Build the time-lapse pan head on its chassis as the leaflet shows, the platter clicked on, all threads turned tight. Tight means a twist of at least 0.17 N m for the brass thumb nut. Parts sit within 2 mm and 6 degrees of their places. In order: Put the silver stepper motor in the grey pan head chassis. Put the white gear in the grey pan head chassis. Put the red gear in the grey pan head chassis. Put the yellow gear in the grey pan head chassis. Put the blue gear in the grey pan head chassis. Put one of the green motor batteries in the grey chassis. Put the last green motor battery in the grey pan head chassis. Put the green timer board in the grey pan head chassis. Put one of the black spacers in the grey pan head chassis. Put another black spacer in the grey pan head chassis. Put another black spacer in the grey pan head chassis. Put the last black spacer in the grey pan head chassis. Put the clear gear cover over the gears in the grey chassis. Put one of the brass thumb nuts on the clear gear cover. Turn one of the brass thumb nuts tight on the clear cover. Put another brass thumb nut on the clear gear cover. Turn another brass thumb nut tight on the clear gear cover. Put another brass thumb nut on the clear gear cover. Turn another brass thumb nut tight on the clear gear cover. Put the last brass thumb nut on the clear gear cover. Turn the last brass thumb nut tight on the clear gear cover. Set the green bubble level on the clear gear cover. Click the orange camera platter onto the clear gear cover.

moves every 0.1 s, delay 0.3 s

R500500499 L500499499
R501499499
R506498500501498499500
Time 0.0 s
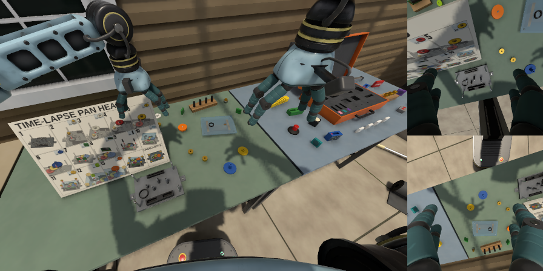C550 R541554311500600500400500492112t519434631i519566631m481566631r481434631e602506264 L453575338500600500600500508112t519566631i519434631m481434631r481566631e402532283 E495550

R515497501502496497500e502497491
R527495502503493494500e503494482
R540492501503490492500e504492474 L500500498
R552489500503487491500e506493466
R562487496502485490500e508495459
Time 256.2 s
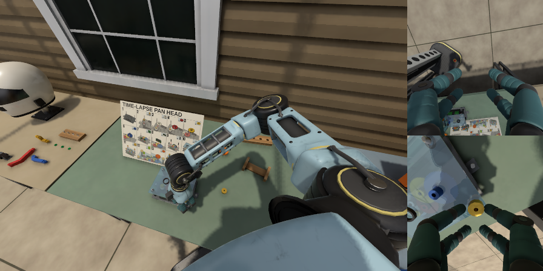C548 R478647295493599490581500441027t519479631i519521631m481516628r481484628e548567330 L374576211500600500410500543040t519528631i519472631m481472631r481527631e405553149 E470548

R512499501499426500500r500497501e488489501
R511500503499425500500m500503501r500497501e487488501
R510499505499425500500e487486501
R509499507500425500500r500498501
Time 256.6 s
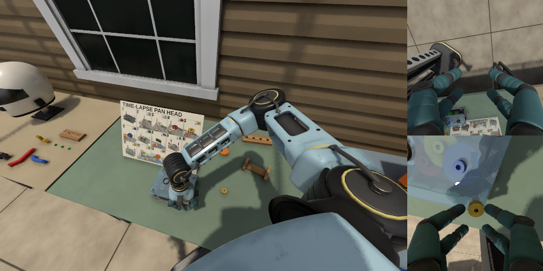C548 R482647295504599489595500533028t519478631i519522631m481519630r481480630e545563331 L374576211500600500410500543040t519528631i519472631m481472631r481527631e405553149 E470548

R507499508500426500500m500502500
R505500510500426500500i500501500m500501500
R503500510499426500500
R500500510499426500500
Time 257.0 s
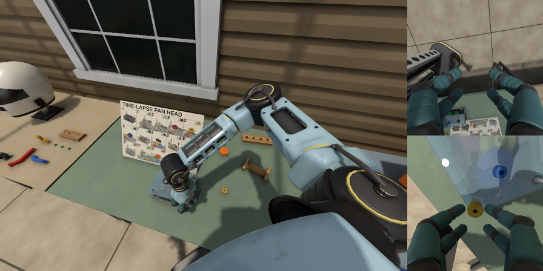C548 R485647297511599495546500589028t519478631i519522631m481521631r481478631e541559331 L374576211500600500410500543040t519528631i519472631m481472631r481527631e406553149 E470548

R498499510500426500500e489484499
R496499509500426500500
R495499508500427500500t500504500i500495500m500496500r500505500
R495500505500436499500
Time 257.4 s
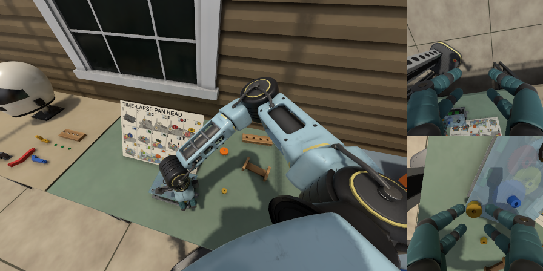C548 R485647301511599505463500593029t519478631i519523631m481522631r481478631e538555331 L374576211500600500410500543040t519528631i519472631m481472631r481527631e406553149 E470548

R496500504500451500500t500504500r500505500
R499500502500481500500t500499500i500496500m500496500r500503500
R502499500500512500500t500503499i500496498m500497499r500505498
R506499497500541500500t500508498i500489496m500490497r500511496
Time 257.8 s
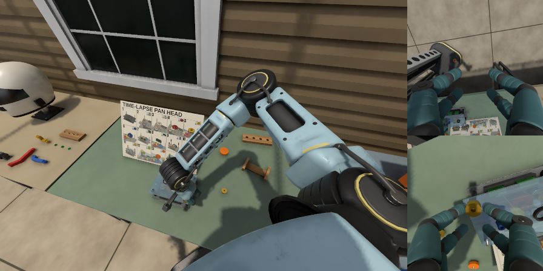C548 R483647303505599511409500542023t519480631i519519631m481519631r481482631e535551330 L374576211500600500410500543040t519528631i519472631m481472631r481527631e406553149 E470548

R507500494500559500500t500510497i500488495m500489496r500512495
R507500492501569500500t500511496i500488495m500489495r500511495
R506500490501573500500t500511496i500487495m500492496r500508496e506511501
R504500489501574500500t500512496i500485494m500493497r500506497
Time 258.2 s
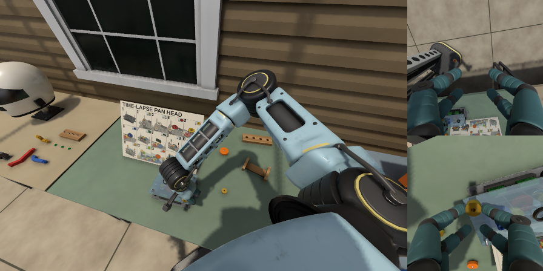C548 R484647302508599509426500567019t519480631i519516630m481511628r481491628e536553330 L374576211500600500410500543040t519528631i519472631m481472631r481527631e405553149 E470548

R502499489500574500500m500494498
R499499489500574500500t500513496i500483493m500493497r500507497
R497499489500574500500t500512496i500482493
R495500490501575500500
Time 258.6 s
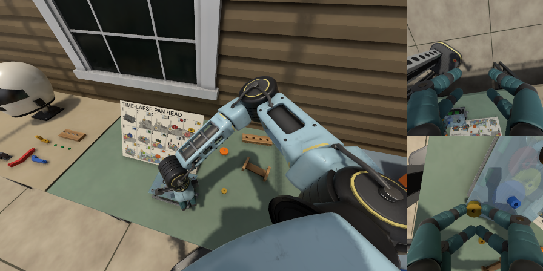C548 R485647299512599500502500600018t519482630i519516630m481507627r481495626e538557331 L374576211500600500410500543040t519528631i519472631m481472631r481527631e405553149 E470548

R493500492501575501500
R491500494501574501500e511509500
R490500496500574501500
R489500498500574501500
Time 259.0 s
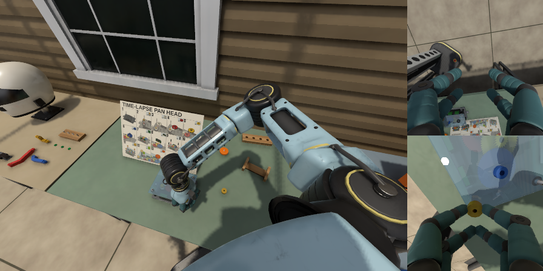C548 R484647296508599491577499563018t518483630i519517631m481507627r481495626e542562331 L374576211500600500410500543040t519528631i519472631m481472631r481527631e405553149 E470548

R489500500500574501500
R490499502500574501500
R490500504501574501500
R492500506501574500500e507510498
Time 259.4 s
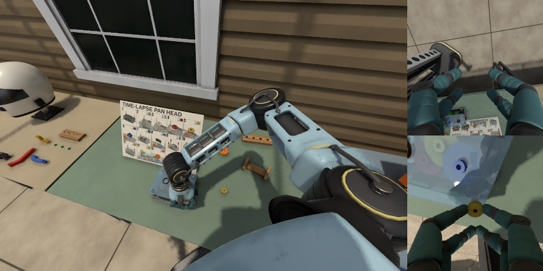C548 R480647295498599488598500483018t518484630i519518631m481507627r481495626e546565330 L374576211500600500410500543040t519528631i519472631m481472631r481527631e405553149 E470548

R493500508501574501500e506511497
R495500509501575501500e506512497
R497499510501575501500t500509496i499480491e505514496
R499499510501574501500e504515496
